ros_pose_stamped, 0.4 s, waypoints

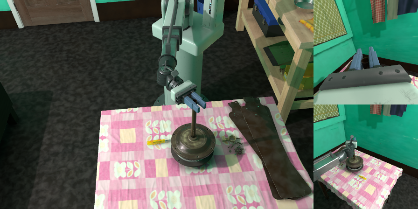R 660 598 347, 22 98 0, 98 -22 0, 21. Camera 1347 1048 1252, -48 -48 -74, -66 75 -5
pose: {position: {x: 0.6604, y: 0.5985, z: 0.3475}, orientation: {x: -0.554, y: -0.441, z: -0.551, w: 0.443}}
gripper: {position: 0.0213}

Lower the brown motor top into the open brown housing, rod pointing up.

pose: {position: {x: 0.6604, y: 0.5985, z: 0.3325}, orientation: {x: -0.555, y: -0.443, z: -0.548, w: 0.441}}
gripper: {position: 0.0000}
